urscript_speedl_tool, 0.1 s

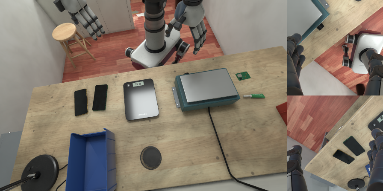R -285 372 500, 0 100 0, 79 0 -61, 126, tips 0 -75 145, 23 74 147, 0 74 147, -23 74 147. L 118 406 417, -2 100 -4, -79 0 61, 121, tips 0 71 145, 23 -68 147, 0 -68 147, -23 -68 147. Camera 649, -9 91 40, 99 10 0

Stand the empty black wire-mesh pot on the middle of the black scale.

speedl(in_tool([0.000, 0.000, 0.000, 0.00, 0.00, 0.00]), a=5) # right
rq_move(0) # right
set_thumb([0.000, 0.000, 0.000]) # right
set_index([0.000, 0.000, 0.000]) # right
set_middle([0.000, 0.000, 0.000]) # right
set_ring([0.000, 0.000, 0.000]) # right
speedl(in_tool([0.216, -0.068, 0.043, -0.03, 0.38, -0.01]), a=5) # left
rq_move(24) # left
set_thumb([0.000, 0.000, 0.000]) # left
set_index([0.000, 0.022, 0.000]) # left
set_middle([0.000, 0.022, 0.000]) # left
set_ring([0.000, 0.022, 0.000]) # left
